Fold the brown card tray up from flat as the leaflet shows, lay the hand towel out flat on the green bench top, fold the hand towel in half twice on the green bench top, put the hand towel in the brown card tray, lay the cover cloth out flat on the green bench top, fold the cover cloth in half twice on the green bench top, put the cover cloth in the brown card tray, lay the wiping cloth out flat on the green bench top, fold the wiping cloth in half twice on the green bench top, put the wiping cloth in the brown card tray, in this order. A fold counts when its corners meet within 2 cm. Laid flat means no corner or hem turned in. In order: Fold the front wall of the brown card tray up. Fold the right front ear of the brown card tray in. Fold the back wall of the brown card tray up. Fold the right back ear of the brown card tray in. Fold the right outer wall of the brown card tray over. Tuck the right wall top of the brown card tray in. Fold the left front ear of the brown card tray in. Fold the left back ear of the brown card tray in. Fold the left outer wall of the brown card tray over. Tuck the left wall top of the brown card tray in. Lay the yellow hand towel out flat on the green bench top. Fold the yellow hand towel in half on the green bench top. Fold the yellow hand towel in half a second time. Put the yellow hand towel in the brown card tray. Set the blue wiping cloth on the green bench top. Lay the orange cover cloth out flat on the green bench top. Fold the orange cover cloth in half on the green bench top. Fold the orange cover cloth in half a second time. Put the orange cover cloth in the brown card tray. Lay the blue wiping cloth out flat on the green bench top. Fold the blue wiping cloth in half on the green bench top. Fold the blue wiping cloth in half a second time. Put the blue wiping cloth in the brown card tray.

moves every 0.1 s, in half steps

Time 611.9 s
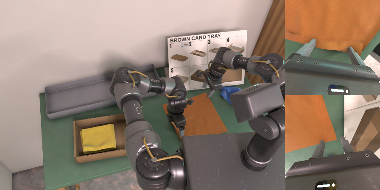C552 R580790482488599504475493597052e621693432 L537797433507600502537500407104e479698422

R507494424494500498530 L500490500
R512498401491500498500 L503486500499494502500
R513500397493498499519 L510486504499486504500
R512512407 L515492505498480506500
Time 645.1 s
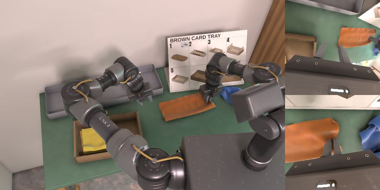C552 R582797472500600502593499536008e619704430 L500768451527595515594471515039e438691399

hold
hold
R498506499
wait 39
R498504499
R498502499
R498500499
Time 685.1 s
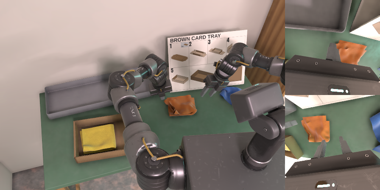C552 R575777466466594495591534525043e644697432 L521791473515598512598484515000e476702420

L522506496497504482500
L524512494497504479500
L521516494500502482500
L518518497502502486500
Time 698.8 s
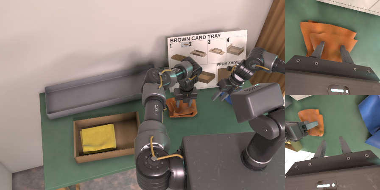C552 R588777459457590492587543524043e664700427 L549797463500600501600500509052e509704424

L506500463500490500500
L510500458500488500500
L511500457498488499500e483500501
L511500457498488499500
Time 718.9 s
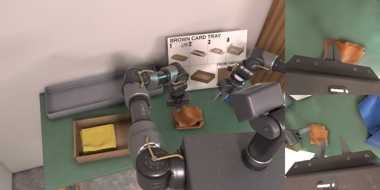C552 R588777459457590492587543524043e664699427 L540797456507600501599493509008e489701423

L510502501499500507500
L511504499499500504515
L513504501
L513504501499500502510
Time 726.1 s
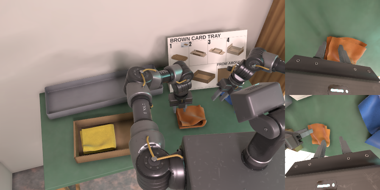C552 R588777459457590492587543524043e664699427 L542794454505600501599495512040e492700424

hold
hold
hold
L496506502500498500504
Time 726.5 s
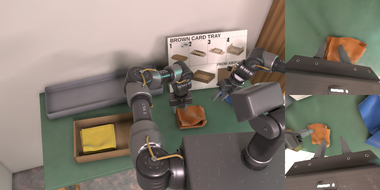C552 R588777459457590492587543524043e664699427 L542794454505600501599495512040e492700424

L492512501500496500500
L492516501e500504500
L497514500500498500497
L500512500
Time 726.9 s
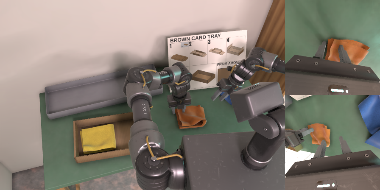C552 R587777459457590492587543524043e664699427 L541797454505600501599495514041e492701424

L500510497
L498506499
L498504499500500500496
L500504500
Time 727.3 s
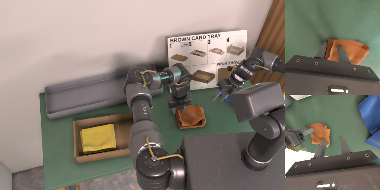C552 R588777459457590492587543524043e664699427 L541797454505600501599495514037e492702424

L503504500498500499494
hold
L503504500500500500496
L504504501500500500500
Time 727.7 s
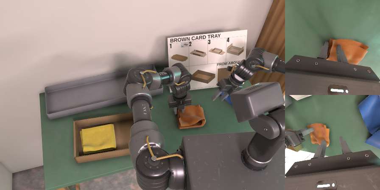C552 R587777459457590492587543524043e664699427 L542797454506600501599494514027e492702424

L506504500500500500495
L506504500
L506504500
hold
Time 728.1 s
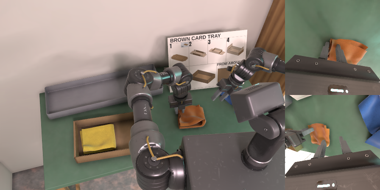C552 R587777459457590492587543524043e664699427 L543797454506600501599494514023e492702424

L503504500
hold
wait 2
L501504498500500497495
L504504498500500494490
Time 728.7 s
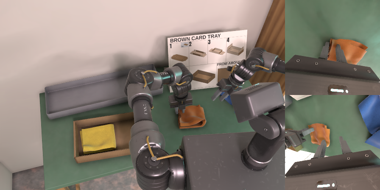C552 R588777459457590492587543524043e664699427 L543797454507600502599493514023e492702424

L506504500500500494500
L506504500501500496491
L507504501
L507504501498500499495
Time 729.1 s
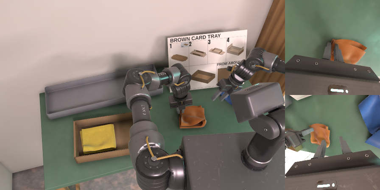C552 R587777459457590492587543524043e664699427 L544797454510600502599490514011e491703423

L507504501498500499495
L506508500
hold
R499500502 L503508500
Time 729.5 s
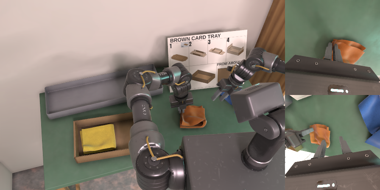C552 R587777459457590492587543524043e664699427 L545797455510599502598490514006e491703423

L503508500499500502490
hold
L501504498
L501496498
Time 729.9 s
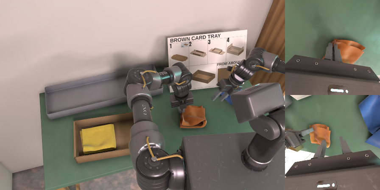C552 R587776459457590492587543524043e664699427 L545796455510599502598490514004e492702424

L500482500
L498470499
L501460498
L505458497
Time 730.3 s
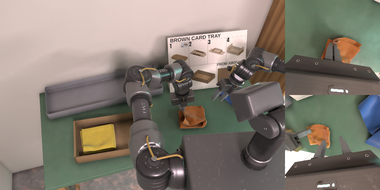C552 R587777459457590492587543524043e664699427 L546790455510600501599490514003e491699424

L507466498
L506476500
L502488501
hold
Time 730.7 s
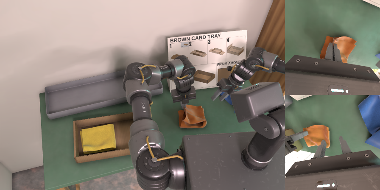C552 R587777459457590492587543524043e664699427 L547785454510600501599490514003e491695424

hold
hold
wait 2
L501504498501502498500
L505508497
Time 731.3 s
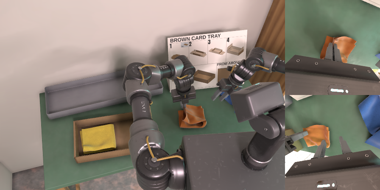C552 R587777459457590492587543524043e664699427 L547785454510600501599490514003e491696424

L508516497500504500500
L510520495500504500500
L511524494500506500500
L510526495
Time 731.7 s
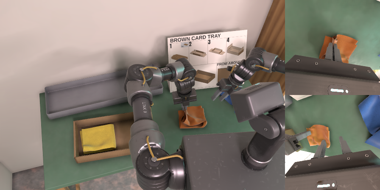C552 R587777459457590492587543524043e664699427 L548789453510599501599490511003e493698424

L508526497500504500500
L505524497
L503520497
L501516498
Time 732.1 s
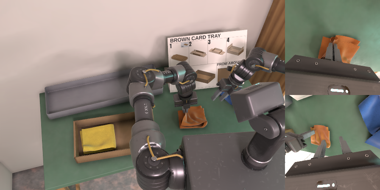C552 R587777459457590492587543524043e664699427 L550794453510600501599490509003e494701424

L500510500
hold
hold
hold
hold
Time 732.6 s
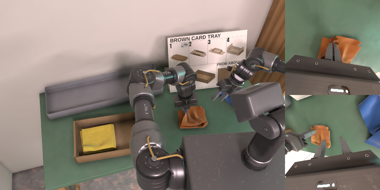C552 R587777459457590492587543524043e664699427 L550795453510599501599490509003e495702424

L498500499501502496500
L496496499502502489500
L491492498503500481500
L489490498503500476500
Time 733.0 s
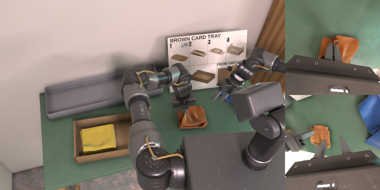C552 R588777459457590492587544524043e664699427 L549794453518598503598481508003e489702423

L489494498502500470500
L489498498502502467500
L487502499503502466500
L487502499503502469500
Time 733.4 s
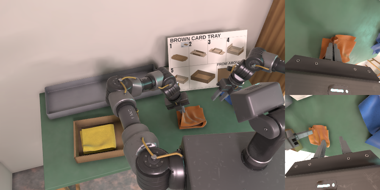C552 R587777459457590492587543524043e664699427 L546794453539592504592460507003e473707418

L489504498502502473500
L493502499501502480500
L494500500502500489500
hold
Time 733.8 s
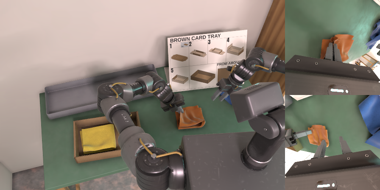C552 R587777459457590492587543524043e664699427 L545794452550587505586450506003e465711414

L500500500
hold
hold
hold
L500494500
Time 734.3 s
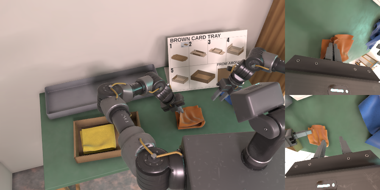C552 R587777459457590492587543524043e664699427 L545794452550587505586450506003e464711413

L501490498
L500486497
L500486497502498501500e493486502
L498482499
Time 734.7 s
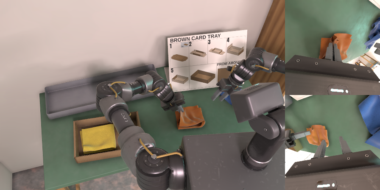C552 R587777459457590492587543524043e664700427 L545791452549587506587450506003e464709414

L501480498500498500500
L500474500500498497500
L500474497500498497500
L497474497500498494500
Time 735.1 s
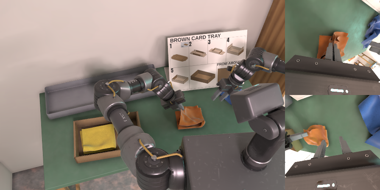C552 R587777459457590492587543524043e664700427 L545786452550586507586449507003e462707413

L496478499500496494500
L491494498499496492500
L487510497501498490500
L484522497502498489500
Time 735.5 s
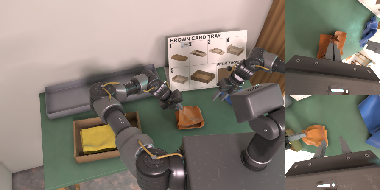C552 R587777459457590492587543524043e664700427 L543785451554584508583445509003e458708411

L486524498502498489500
L489522498502498491500
L491520498501500493500
L496516499
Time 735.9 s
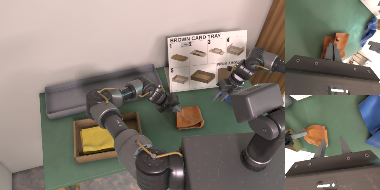C552 R587777459457590492587543524043e664700427 L541790451560580509579440509003e454712408

L497516500500500497500
L500514500
L498510499501500498500
L500506500
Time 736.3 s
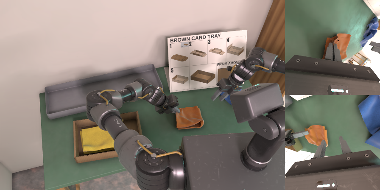C552 R587777459457590492587543524043e664700427 L540792451561579510579439509003e454714407

hold
hold
hold
hold
L501502498497500500500
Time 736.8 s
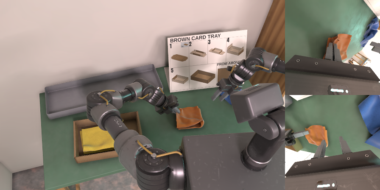C552 R587777459457590492587543524043e664700427 L540793451560579510579439509003e454715407

L503506500496500499500
L503508500
L502506501497500500514
L502502501500500500506
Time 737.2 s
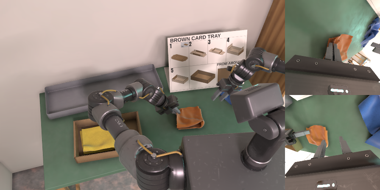C552 R587777459457590492587543524043e664700427 L541794451561579508579439510003e455715407

L503498500500500500513
L504496498
L504494501500500500510
L496492499500500503500
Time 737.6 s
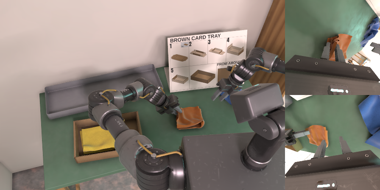C552 R587777459457590492587543524043e664700427 L541794451561579508579439510017e456715408

L489490498499500504503
L486488498501502508500
L489488498499502513504
L489484498499502520500
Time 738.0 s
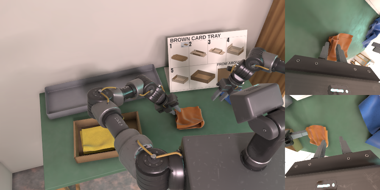C552 R587777459457590492587543524043e664700427 L539791451555583507583445510024e455712409

L489484498497500524506
L491488498498502530500
L495494496497502534506
L503496500497502537500
